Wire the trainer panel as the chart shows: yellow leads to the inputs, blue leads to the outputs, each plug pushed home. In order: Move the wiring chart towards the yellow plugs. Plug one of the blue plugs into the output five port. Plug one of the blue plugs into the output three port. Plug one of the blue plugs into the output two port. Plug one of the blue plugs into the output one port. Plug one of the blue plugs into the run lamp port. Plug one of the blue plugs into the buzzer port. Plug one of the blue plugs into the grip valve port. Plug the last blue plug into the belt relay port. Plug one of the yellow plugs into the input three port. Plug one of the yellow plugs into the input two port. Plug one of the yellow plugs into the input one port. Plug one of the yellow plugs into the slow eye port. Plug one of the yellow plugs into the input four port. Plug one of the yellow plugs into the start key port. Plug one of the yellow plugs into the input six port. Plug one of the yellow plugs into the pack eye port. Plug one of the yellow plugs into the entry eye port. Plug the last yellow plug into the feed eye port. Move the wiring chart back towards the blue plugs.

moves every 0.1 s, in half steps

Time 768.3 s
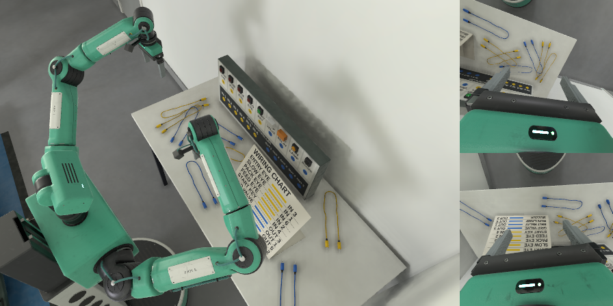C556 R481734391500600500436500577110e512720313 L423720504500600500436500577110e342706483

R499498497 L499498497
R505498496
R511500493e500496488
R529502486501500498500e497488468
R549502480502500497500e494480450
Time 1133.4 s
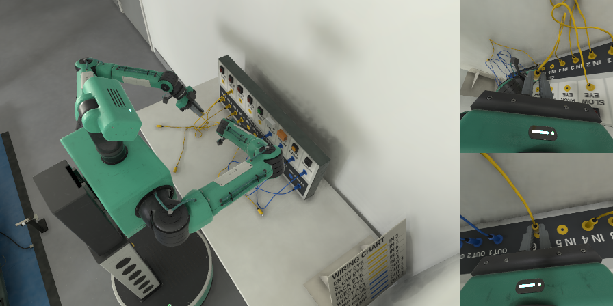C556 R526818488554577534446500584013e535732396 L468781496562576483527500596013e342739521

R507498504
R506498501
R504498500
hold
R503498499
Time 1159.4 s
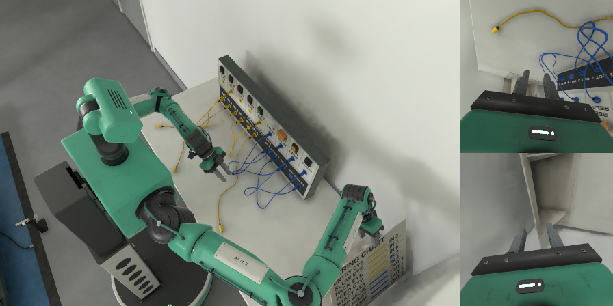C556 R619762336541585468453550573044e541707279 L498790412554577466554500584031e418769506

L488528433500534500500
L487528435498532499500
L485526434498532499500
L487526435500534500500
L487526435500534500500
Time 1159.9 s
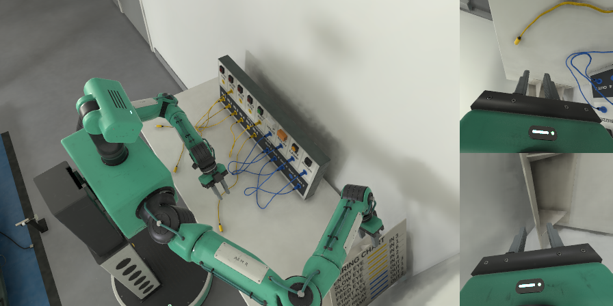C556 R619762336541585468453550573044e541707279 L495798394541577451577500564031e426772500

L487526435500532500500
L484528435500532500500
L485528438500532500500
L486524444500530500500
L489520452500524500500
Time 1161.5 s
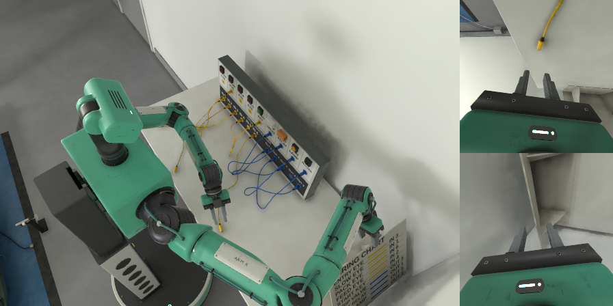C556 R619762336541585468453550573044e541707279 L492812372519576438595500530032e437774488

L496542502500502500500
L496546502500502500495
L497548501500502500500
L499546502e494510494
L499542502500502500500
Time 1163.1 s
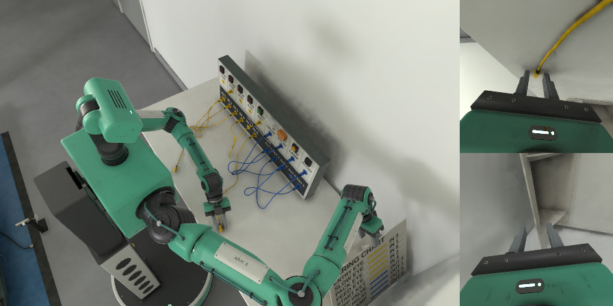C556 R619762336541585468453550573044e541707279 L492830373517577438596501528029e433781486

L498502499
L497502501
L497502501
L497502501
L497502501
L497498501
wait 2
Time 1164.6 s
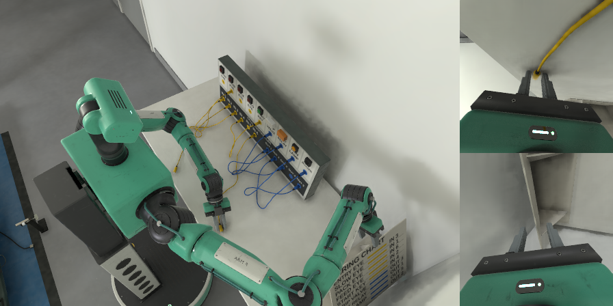C556 R619762336541585468453550573044e541707279 L492831373517576438596500527023e433781485

L497498501500500500477
hold
hold
hold
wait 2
L496492500
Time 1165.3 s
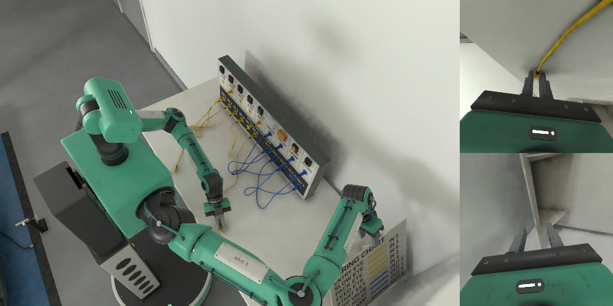C556 R619762336541585468453550573044e541707279 L492831373517576438596500527013e433781486

L495484501
L495474504
L495466509500498500500
L491458520500496500500
L484458535500494500500
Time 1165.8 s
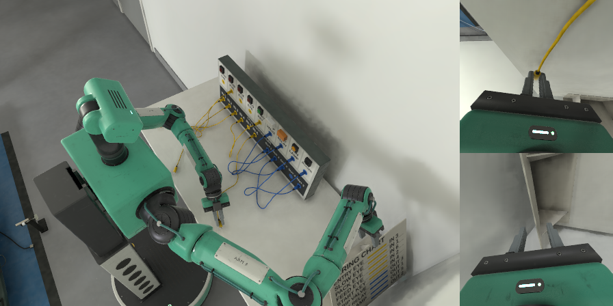C556 R619762336541585468453550573044e541707279 L491823376519576438596500529013e433778489

L475466551498492499500
L471476562498490499500
L470482568500490500500
L470486573502490501500
L469488574500488500500
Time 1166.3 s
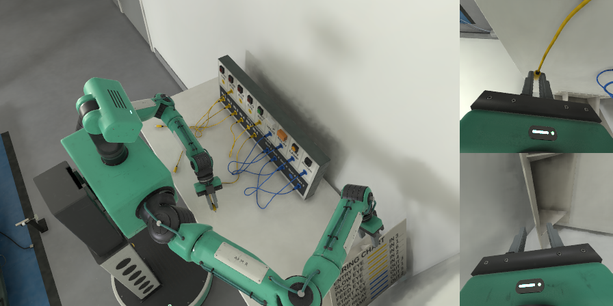C556 R619762336541585468453550573044e541707279 L483817393524576440593500538013e420774502

L469488574500488500500
L469488574500488500500
L470486573500488500500
L472484572500486500500
L476482569500482500500e435468536
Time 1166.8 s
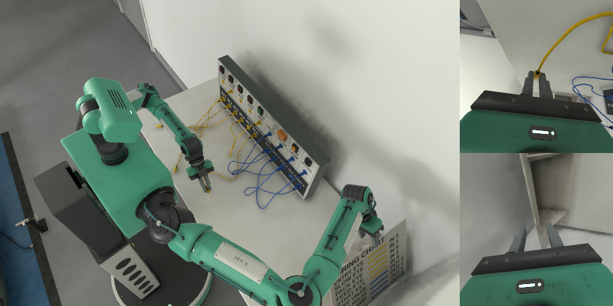C556 R619762336541585468453550573044e541707279 L476814413532576444587500549013e400769514

L482480571500478500500
L488478569500476500500
L493476568500472500500
L497474565501470498500
L499474566502468501500
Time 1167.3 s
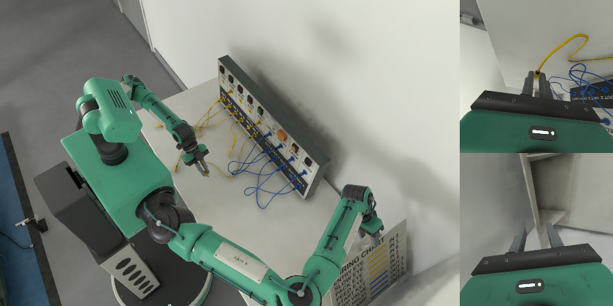C556 R619762336541585468453550573044e541707279 L474808431545576453572500569013e384762520

L500472567500468500500
L499474569500468500500
L496474567500468500500
L496474567501468498500
L498472568501468498500
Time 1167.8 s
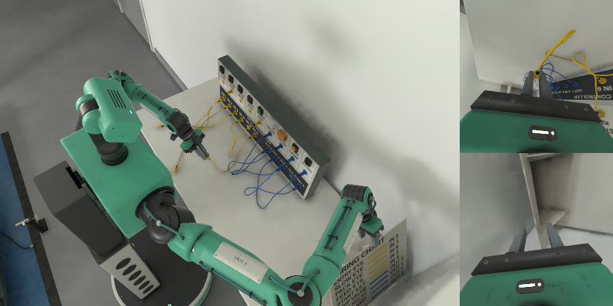C556 R619762336541585468453550573044e541707279 L474801449556576468549500587013e370757522

L497472570500468500500
L498474568500468500500
L500474567500468500500
L501476565500468500500
L506476566500468500500
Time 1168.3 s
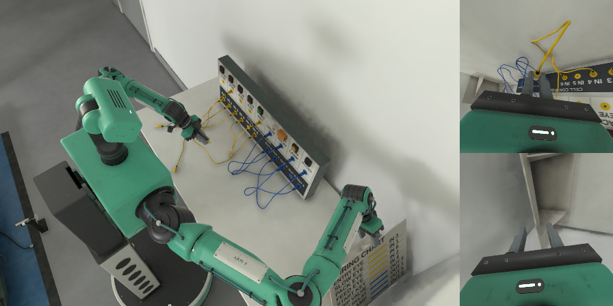C556 R619762336541585468453550573044e541707279 L475794467563577486522500598013e361752523

L510476563501468498500
L516478560503468499500
L522480559502468501500e516494505
L525478556500468500500
L525476556500468500500
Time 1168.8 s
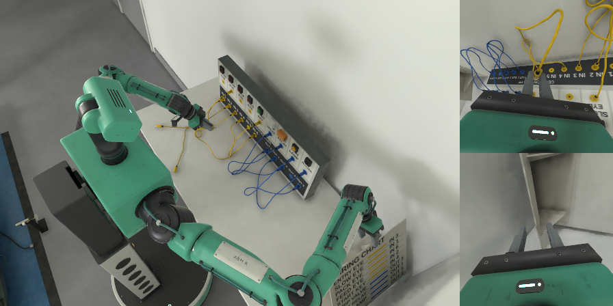C556 R619762336541585468453550573044e541707279 L480789483564577505492500600013e362750523

L524480555500468500500
L524478558501468498500
L525478556501468498500
L524478558500468500500
L525480556500470500500e539498504
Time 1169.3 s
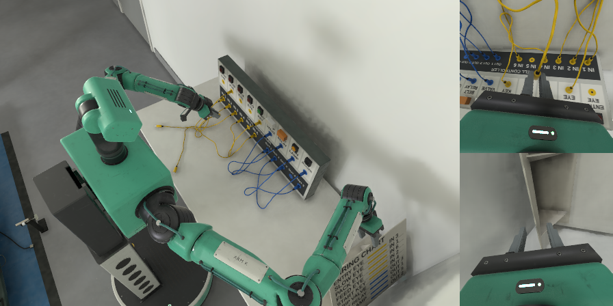C556 R619762336541585468453550573044e541707279 L488783498560577523464500593013e370751524

L526484554502470501500
L530492552502474501500
L536500551500480500500
L541508545501486498500
L543514538501492498500
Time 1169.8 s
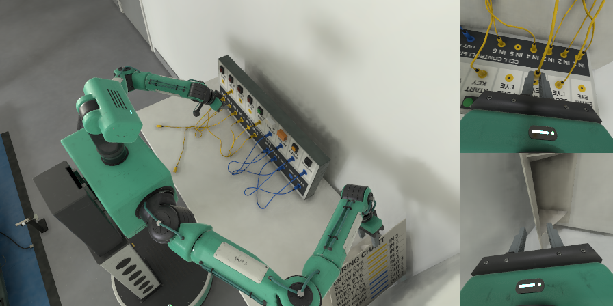C556 R619762336541585468453550573044e541707279 L498784511554577534447500585013e380752524

L538516531e533504496
L533514523
L521508516
L513504510
hold
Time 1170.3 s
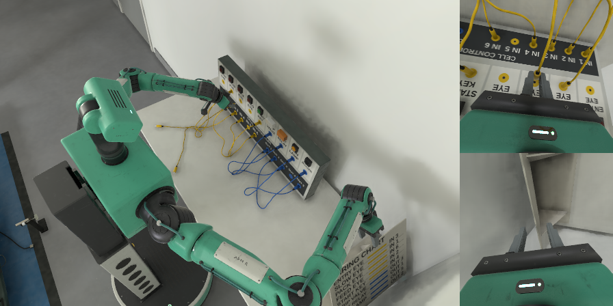C556 R619762336541585468453550573044e541707279 L505787516554577534447500585013e386754523

hold
hold
hold
L497498501500498500500
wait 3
L499498502
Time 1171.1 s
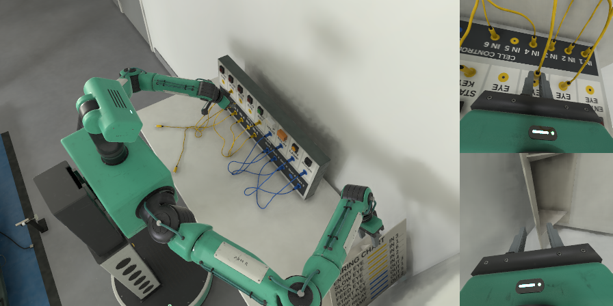C556 R619762336541585468453550573044e541707279 L505786516554577535446500584013e386754523

L502498504
L506498506
L508498507
L505498507
L505498507
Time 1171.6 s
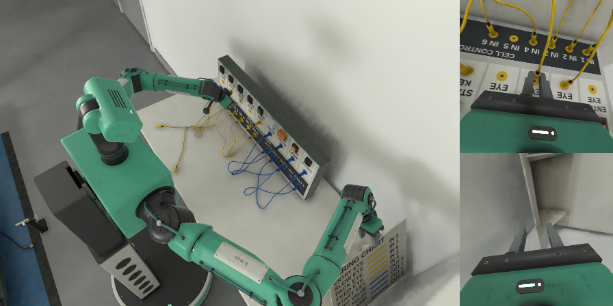C556 R619762336541585468453550573044e541707279 L507786518554577535446500584013e388754523

L506496506
L507498504
L506498506
L504498505
L501498503
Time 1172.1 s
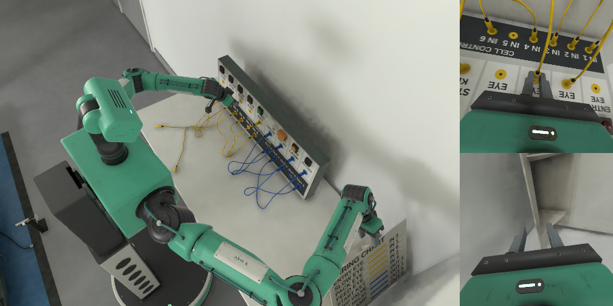C556 R619762336541585468453550573044e541707279 L509786519554577535446500584013e389754523

L501498503
L501498503
L501498503
L501498503
L501498503
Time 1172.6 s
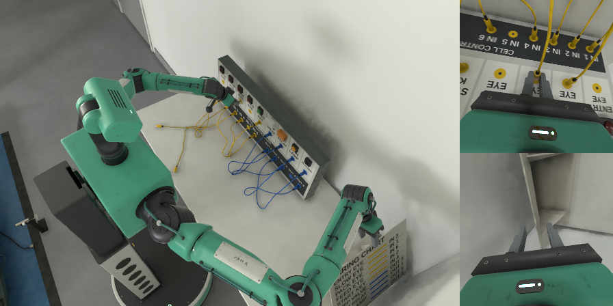C556 R619762336541585468453550573044e541707279 L510786520554577535446500584013e390754523

L502498501
L502498501
L501498503
L502498504
L502498504
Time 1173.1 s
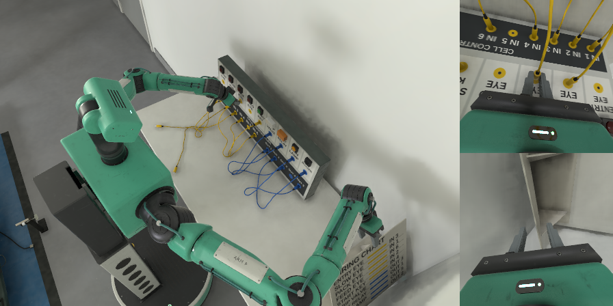C556 R619762336541585468453550573044e541707279 L511786520554577535446500584013e391754523

L504498505
L504498505
L504498505
L506498506
L508498507
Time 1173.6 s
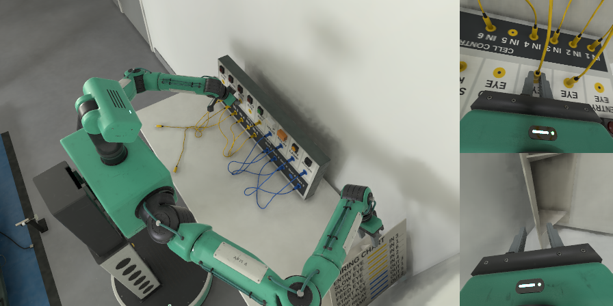C556 R619762336541585468453550573044e541707279 L511786520553577535446499584013e392754522

L508498507
L508498507
L508498507
L508498507
L508498507
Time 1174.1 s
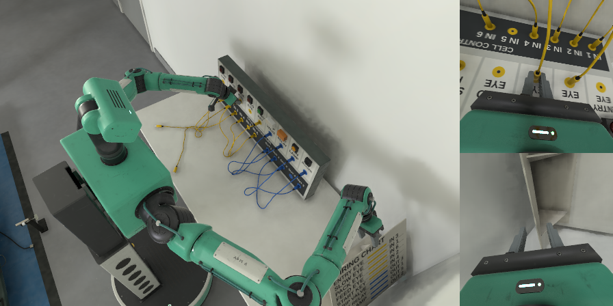C556 R619762336541585468453550573044e541707279 L512786521553577534446500584013e393754522

L509498508
L511498509
L499500502500500500500
L499500502501500498500
hold
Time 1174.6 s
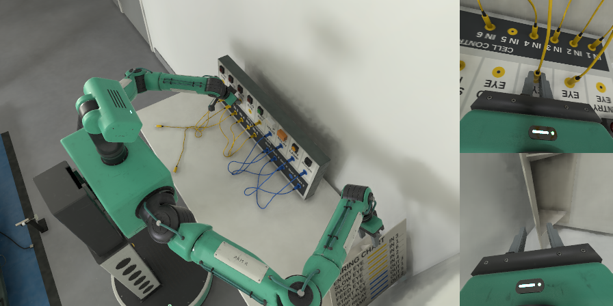C556 R619762336541585468453550573044e541707280 L512786521553578534446499584013e393754522

hold
L502498501
hold
hold
L500498500502502497500
L497498498
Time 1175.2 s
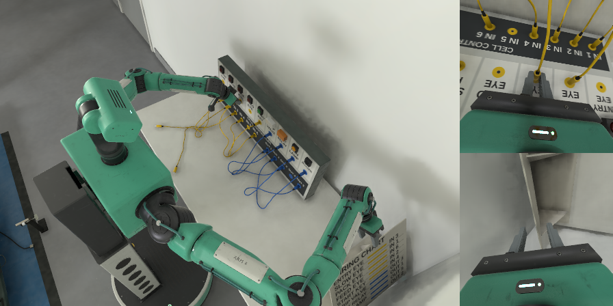C556 R619762336541585468453550573044e541707279 L512786521554577535446499584013e392754522

hold
hold
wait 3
L497498498498500499514
hold
hold
